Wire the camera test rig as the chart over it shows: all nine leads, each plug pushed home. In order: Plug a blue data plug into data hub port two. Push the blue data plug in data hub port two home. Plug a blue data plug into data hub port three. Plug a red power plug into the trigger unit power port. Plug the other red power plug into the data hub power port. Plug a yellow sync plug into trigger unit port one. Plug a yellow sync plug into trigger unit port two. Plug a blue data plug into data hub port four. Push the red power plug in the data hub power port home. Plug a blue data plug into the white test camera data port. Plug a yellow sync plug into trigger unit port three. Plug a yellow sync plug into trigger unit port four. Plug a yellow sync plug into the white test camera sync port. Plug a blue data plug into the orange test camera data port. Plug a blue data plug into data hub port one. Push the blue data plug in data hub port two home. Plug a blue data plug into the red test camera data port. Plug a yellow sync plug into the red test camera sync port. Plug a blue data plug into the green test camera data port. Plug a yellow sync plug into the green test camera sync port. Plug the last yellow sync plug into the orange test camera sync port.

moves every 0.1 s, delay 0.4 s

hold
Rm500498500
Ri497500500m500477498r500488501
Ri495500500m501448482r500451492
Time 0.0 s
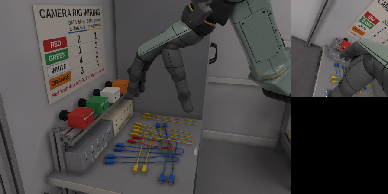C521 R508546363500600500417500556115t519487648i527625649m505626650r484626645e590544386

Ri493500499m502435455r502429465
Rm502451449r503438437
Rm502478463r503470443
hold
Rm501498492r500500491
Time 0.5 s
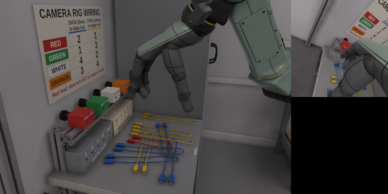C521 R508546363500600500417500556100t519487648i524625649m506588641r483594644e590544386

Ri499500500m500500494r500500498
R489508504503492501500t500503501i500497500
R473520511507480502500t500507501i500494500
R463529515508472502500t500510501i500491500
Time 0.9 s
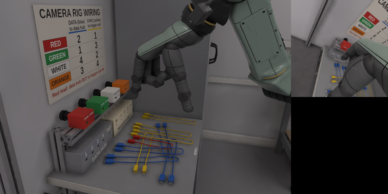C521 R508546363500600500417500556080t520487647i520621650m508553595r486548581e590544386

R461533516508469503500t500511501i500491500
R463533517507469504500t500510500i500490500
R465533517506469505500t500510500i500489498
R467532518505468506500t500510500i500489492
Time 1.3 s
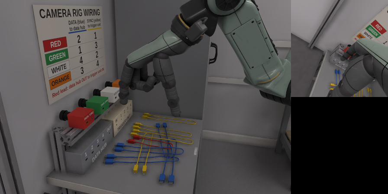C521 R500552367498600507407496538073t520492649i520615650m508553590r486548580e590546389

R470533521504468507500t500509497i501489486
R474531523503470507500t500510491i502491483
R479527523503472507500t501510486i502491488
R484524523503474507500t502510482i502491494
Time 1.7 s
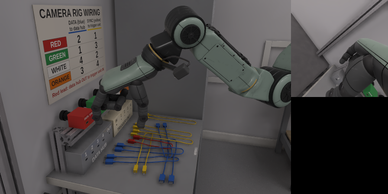C521 R483566374489598515401490490053t520505649i520602649m508553590r486548580e589552401

R489524524503476508500t502509488i502490499
R491522524503478508500t501509493i501495499
R493521525503479507500t500510498i500495500
R496521525504479507500
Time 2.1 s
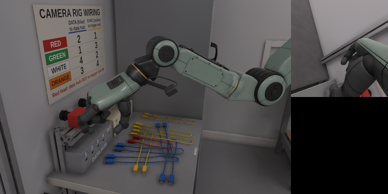C521 R471579383474596513417484447033t521518638i522589631m508553590r486548580e589556414

R498521526505480508500t500506500
R500522527505480508500t500500499i501494498m500500499r500500499
R502523529506480508500t500497500i500499500m500499500r501500500
R503524530507480509500t500499500i500501500m500499500
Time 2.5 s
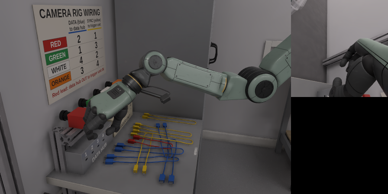C521 R467588394460591507441480421018t522530629i523581630m508553590r486548580e588558424

R504526531508481509500t501504499i501498499m500500499r500500499
R504527532509481510500t501500500i500501500m500501500r499500500
R503529527508484508500t500501500
R501530519505490505500m500500501
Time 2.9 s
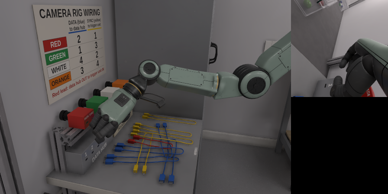C521 R467598406447585500471482406014t522531628i523577630m508552589r487548580e588558433

R500524511503494503500
R500511504
hold
hold
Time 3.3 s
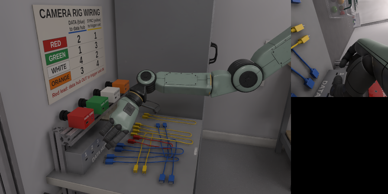C521 R468611418437577494498491400014t523532628i524578630m508553589r486548580e586555441

hold
R499499500
hold
Re502509499
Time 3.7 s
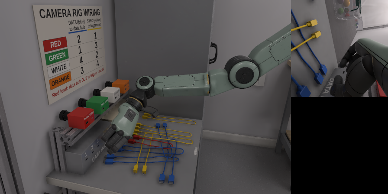C521 R468615420435576493502493400013t522533628i523578630m508552590r486548580e584553443

Re504516499
Re503517499
R500499500e503517499
Re503519499
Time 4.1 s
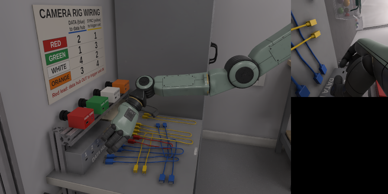C521 R467615420435576494502493400013t522533628i523578630m508552590r486548580e583552443

Re502520500
Re501521500
Re501521500
Re500520500
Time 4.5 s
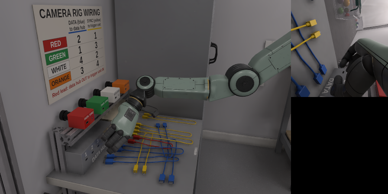C521 R468615420436576494502493400013t522533628i523578630m508552590r486548580e585560443

Re499519500
Re499519500
Re499517500
Re499515500
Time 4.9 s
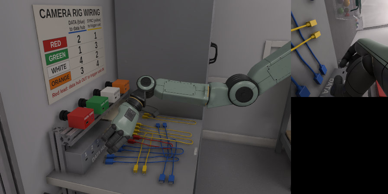C521 R468615420435576494502493400013t522533628i523578630m508552590r486548580e585569443

Re498513500
Re499511500
R500501500e499508500
Re499505500
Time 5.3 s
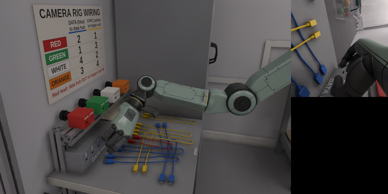C521 R468615420435576494502493400013t522533628i523578630m508552590r486548580e585578443

hold
hold
R499502500
R493511499
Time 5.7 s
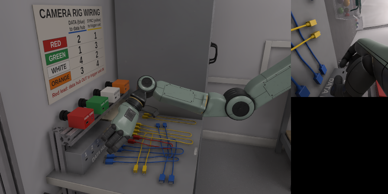C521 R468615420435576494502493400013t522533628i523578630m508552590r486548580e585583443

R486519497500501499500
R481521495501501499500
R482520495503500500500
R489517496
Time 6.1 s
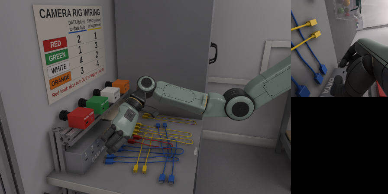C521 R467616420435576494502493400013t522533628i523578630m508552590r486548580e584583443

R496514498502500500500
R504508500
R511503500
R515501500
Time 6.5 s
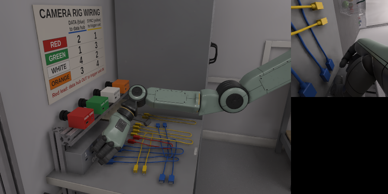C521 R460625418436577496501495400013t522533628i523578630m508552590r486548580e578575442

R515500500
R514501500
R513501500
R514501501
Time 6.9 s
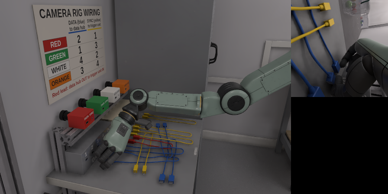C521 R462628418436577497501497400013t522533628i523578630m508552590r486548580e579576441

R513502501499500500500t502500501
R502503501498501500500
R492504500496501500500t504500501
R492506500t504500501
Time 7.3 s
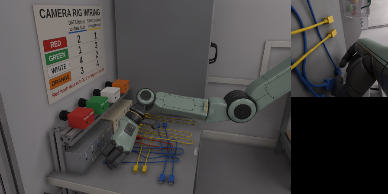C521 R468628417436577497501497400013t520534628i523578630m508552590r486548580e585584441

R496507500t504499501
R500507500
Rt505498501
hold
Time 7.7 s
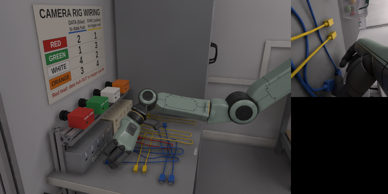C521 R468627418436576495500494400012t521534628i523578630m508552590r486548580e587586441

hold
R502504501t506498501
R504503501499499500500
R507503500
R511503499
R511503499
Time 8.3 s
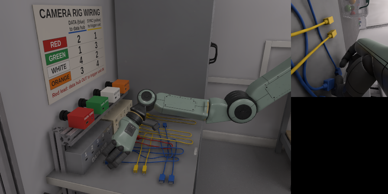C521 R468628417436576495501494400012t521535629i523578630m508552590r486548580e586585441

R510503498t504499500
R506500499t503499500
R502497500
R495497501
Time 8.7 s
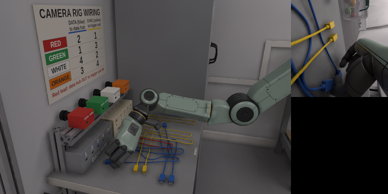C521 R471628417436576495502494400013t523533629i523578630m508552590r486548580e588587441

R488499502t500500499
R487501502499500500500t499500499
R490504500t497501499
R495506500t497501500
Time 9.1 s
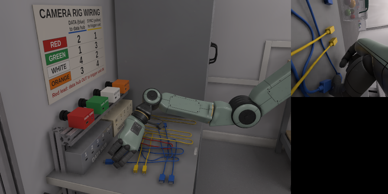C521 R473627417436576494502494400014t526532629i523578630m508552590r486548580e590589441

R499507500
hold
R500503499
R500503499
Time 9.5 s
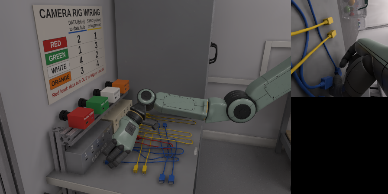C521 R468628418436577494502493400013t524533628i523578630m508552590r486548580e586585442

Rt501499502
hold
R500503499503500500500
R499504499505500500500t501499502
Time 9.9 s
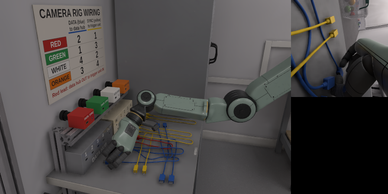C521 R468629418436576494502493400012t522534628i523578630m508552590r486548580e585584442

R499503499504500500500
R500503500
Rt501498502i499501501
hold
Rt501501501i500499501
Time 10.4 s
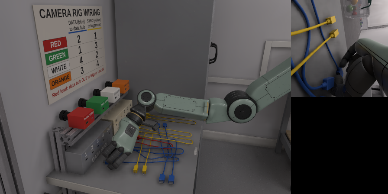C521 R468629418436576497501497400012t522534628i523578630m508552590r486548580e586585441

Rt501504500i501495500
hold
Rt501504500i501495500
Ri500495500
Rt500502500
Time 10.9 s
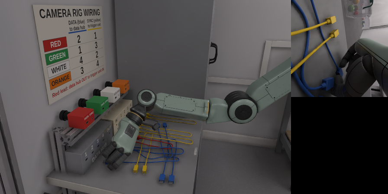C521 R468629418435576498501499400012t522534629i523578631m508552590r486548580e586585440

Ri500495500
Rt500498500i500499500
Rt501501498i501496498m500500499r500500499
Rt501506497i501493497m500500496r501500496
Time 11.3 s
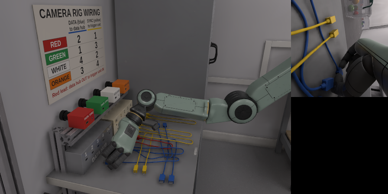C521 R468629417435576498502498400005t522538629i524573630m508552590r486548580e586585440

Rt502509496i502491496
Rt501508497m500500496r500500496
Rt501509497i502491497m500500496r500500497
Rm500500496r500500497
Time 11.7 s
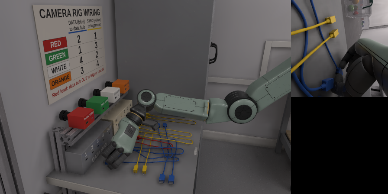C521 R468629417435576498501498400005t522538628i524572630m508552589r486548579e586585440

Rm500500496r500501497
Rt501509496i501490496m500500496r500501497
hold
R500499501m500500496r500501497
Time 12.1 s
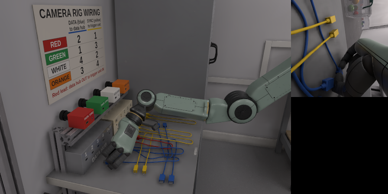C521 R468629417435576498501498400003t522540628i525571630m508552584r487548574e586585440

R500493501
R500485500500501500500t501508497i502491496m500501497r500501497
R500480498499504500500t501505498i501494497r500501498
R500479496498508501500t501504498i501495498m500502499
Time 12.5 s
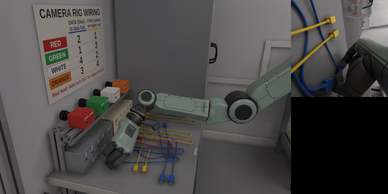C521 R468629417436576498501498400003t522540628i524571630m508552579r487549571e586585440

R499481494498511501500r500501499
R497486493497514501500t501505498
R494491493497515502500
R492497496498512502500t501506498i501494497
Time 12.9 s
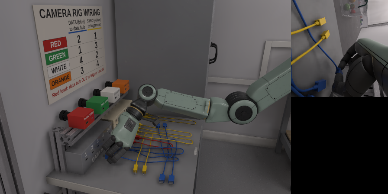C521 R468622417435576500497497400003t522539628i524570631m508553576r487551568e586585440

R491501498498508502500t501507497i501493496
R490506501t501506498i501494497
R489508502500501501500t500504498i500496498
R493505502i501496498
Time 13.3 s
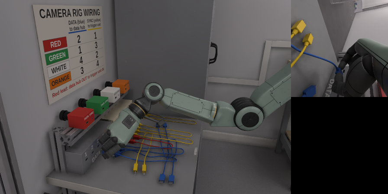C521 R466616415435576510477493403004t523539628i524570631m508555576r487552567e590590436

hold
hold
Rt501505499
hold
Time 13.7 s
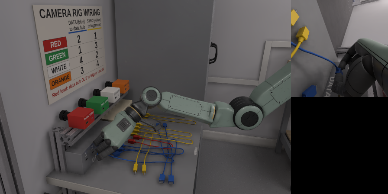C521 R461619415435575513472492405004t522539628i524570630m508555576r487552567e589588435

hold
hold
hold
hold
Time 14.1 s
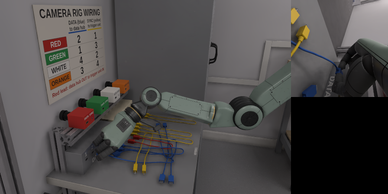C521 R461619415435575513472492404004t522539628i525570630m508555576r487552567e589588435

hold
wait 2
R498500500
R497499500501500499500
R497499500502500499500
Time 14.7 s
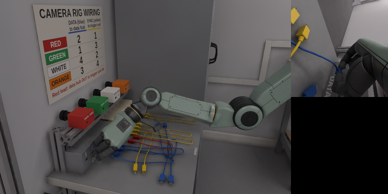C521 R461619415435575513472492404004t523539629i525570630m508555576r487552567e589588435

R497499500
R496499500501501500500
R495499501
R495499501500500500500
R496499502
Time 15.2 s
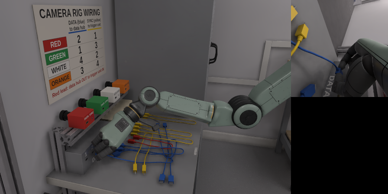C521 R460619415435575514472493404004t523539629i525570630m508555576r487552567e587587435

R497500502t500506498i500495498
Rt500507497i501494497
Rt500508497i501493497
Ri502492496
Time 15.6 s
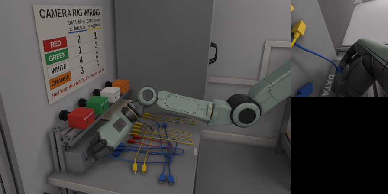C521 R458618416435575515471494404004t523539629i525570630m508555576r487552567e586585435

Rt501510496i502491496
Ri502490496
hold
hold
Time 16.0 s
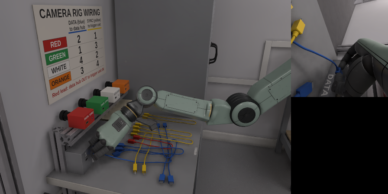C521 R458618416435575515471494404004t523539628i524570630m508555576r487552567e585585435

hold
hold
Rt501513495i501488494m500499501r500500501
Rt502520490i503481489
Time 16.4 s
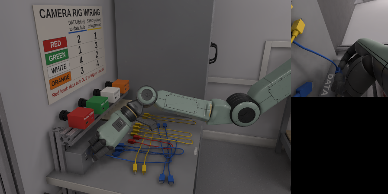C521 R458618416435575515471494404004t523539628i525570630m508555576r487552567e585585435

R497501502t503524487i504478486
R495500503501500500500t503525486i505477485
R494499504
R492500504500500501500m500500499
R491500505r500500499
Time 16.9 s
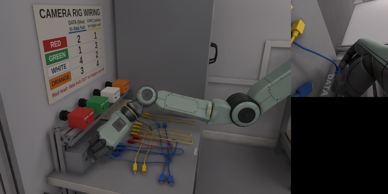C521 R458618416435575515471494404003t523539629i524570630m508554576r487552568e585585435

R490500506
R488500506
R488501506
R491501505
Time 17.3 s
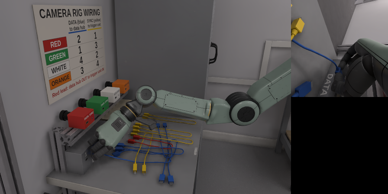C521 R457618416435575515472495404003t524539628i525570630m508554576r487552568e585584435

hold
hold
R496501503t500513494i502487494
R500501501t499500500i500499500
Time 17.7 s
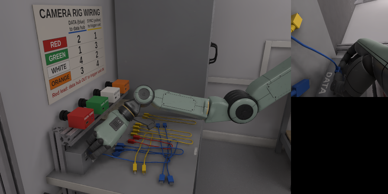C521 R456618416435575515472494404003t525539628i525570630m508554576r487552567e583582435

R501501501t500499500i500501500
R502501500
Rt501499500i500501500
Rt501499500i500501500
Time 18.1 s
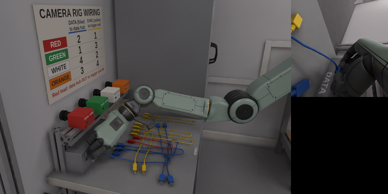C521 R456618416435574515472494404003t525539628i525570630m508554576r487552567e583582435

R501497500t501495500i500504500
R503493500
R507489499t499497500i499504500m500499502r500499502
R512486498t498501500m500499507r500498506
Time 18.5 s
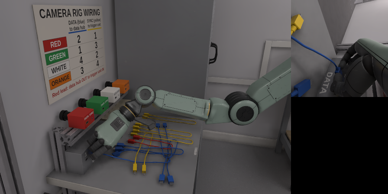C521 R456618417435574515471494404006t525538628i525572631m508554576r487552567e584584435

R519485499499500498500t497502500m500498509r500497508
R526486501498501495500m500499509r500497508
R530486506497502491500m500500507r500499507
R533488510495503488500m500501505
